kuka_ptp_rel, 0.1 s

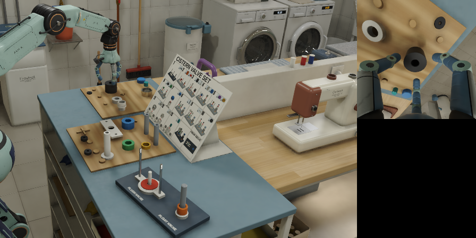R joints -28 54 53 -3 67 -60, 581 316 75, 0 0 -100, 1 100 0, 76, tips 0 -46 146, 40 23 146, -40 23 146. Torso joints 300. Base. Camera 0 -1487 902, 41 77 -48, 90 -44 6

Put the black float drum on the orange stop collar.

PTP_REL {A1 -0.01, A2 0.25, A3 0.48, A4 -0.02, A5 -0.74, A6 0.06}
GRIP(75.4)
